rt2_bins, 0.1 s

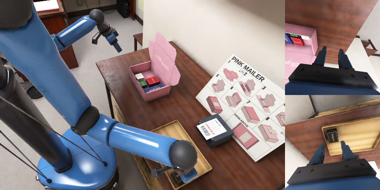R 409 -534 104, 25 1 -97, -3 100 0, 54. L 442 224 158, 43 0 -90, 1 100 0, 40. Base. Camera 172 -641 764, 30 58 -76, 90 -43 3

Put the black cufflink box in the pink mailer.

0 130 129 120 128 128 128 109 128 128 128 128 128 128 147 128 128 128
